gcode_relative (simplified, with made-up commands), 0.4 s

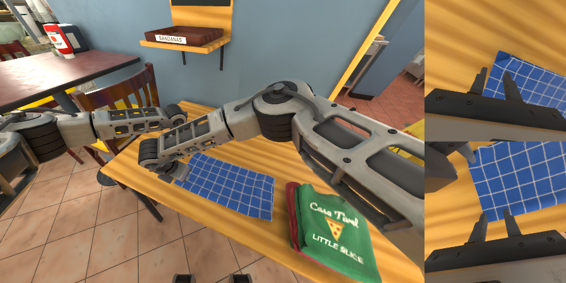R 403 111 65, 30 -15 -94, -46 -89 -1, 34. L 523 96 64, 19 -10 -98, -27 -96 4, 34. Base. Head 0 45. Camera 121 0 521, 71 0 -71, 0 -100 0

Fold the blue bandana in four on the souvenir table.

T1 G91 G1 X6.1 Y16.1 Z-6.6 A-1.9 B-0.5 C3.6 S33.6
T2 G91 G1 X-4.6 Y-12.3 Z-6.7 A1.2 B-1.1 C-6.8 S34.0
